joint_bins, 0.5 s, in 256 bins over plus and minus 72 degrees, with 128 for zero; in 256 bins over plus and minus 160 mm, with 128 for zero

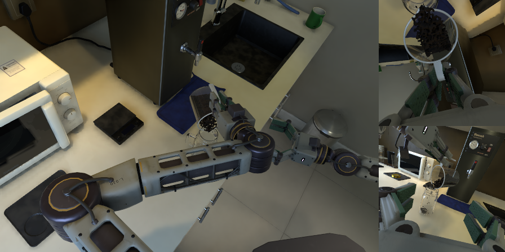R joints 56 67 -82 126 -70 -5 -45, 521 -45 191, 53 84 -13, 85 -53 1, 110. L joints 74 46 -82 130 7 -92 87, 600 123 281, 94 13 -31, -14 99 0, 14. Torso joints 430. Camera 107 366 876, 56 -20 -81, -15 -98 13

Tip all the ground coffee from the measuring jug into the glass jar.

128 128 128 128 128 128 128 250 126 127 124 130 116 125 131 1 128
